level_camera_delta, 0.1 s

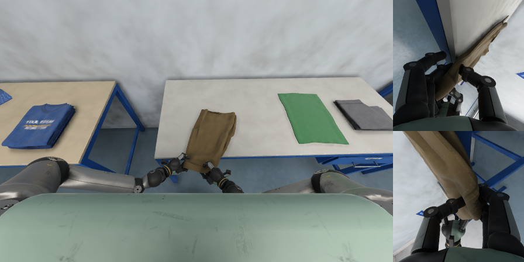R 44 754 237, -55 44 71, -1 85 -53, 0, tips 0 6 134, 23 25 147, 0 19 149, -23 25 146. L -52 752 275, 62 50 60, 5 -79 61, 0, tips 0 4 141, 23 -31 147, 0 -14 146, -23 -25 147. Base. Head 0 58. Camera 1566, 0 85 53, 100 0 0

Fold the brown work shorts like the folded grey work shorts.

R503499499499500500500t500507495i500500500m500485496r500501501 L503500497t500487492i500500500m500513495r500500500 B500500500
